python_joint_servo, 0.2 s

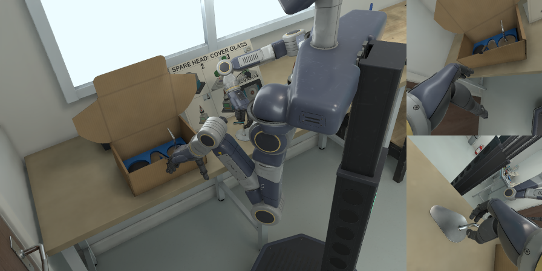R joints 50 73 -101 82 115 -93 -129, 369 -186 905, -1 21 -98, -91 40 9, 25, tips 16 26 124, 24 67 125, 6 67 126, -10 40 66, -21 39 60. L joints 6 6 4 139 6 -109 -6, 360 223 998, 0 0 -100, -100 0 0, 96, tips 15 12 123, 21 -106 124, 4 -106 125, -13 -107 122, -28 -104 102. Torso joints 627. Base. Camera -180 876 1807, 46 -64 -62, -85 -51 -11
right.servo_j([0.879, 1.276, -1.768, 1.429, 2.009, -1.622, -2.246])
right.gripper.move(0.025)
right.move_thumb(0.016, 0.026, 0.124)
right.move_index(0.024, 0.067, 0.125)
right.move_middle(0.006, 0.067, 0.126)
right.move_ring(-0.010, 0.040, 0.066)
right.move_little(-0.021, 0.039, 0.060)
left.servo_j([0.099, 0.112, 0.074, 2.428, 0.101, -1.900, -0.111])
left.gripper.move(0.096)
left.move_thumb(0.015, 0.012, 0.123)
left.move_index(0.021, -0.106, 0.124)
left.move_middle(0.004, -0.106, 0.125)
left.move_ring(-0.013, -0.107, 0.122)
left.move_little(-0.028, -0.104, 0.102)
torso.move(0.627)
base.move(0.000, 0.000, 0.000)

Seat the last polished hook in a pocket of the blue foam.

right.servo_j([0.878, 1.263, -1.775, 1.419, 1.997, -1.616, -2.256])
right.move_thumb(0.015, 0.026, 0.124)
right.move_index(0.024, 0.066, 0.125)
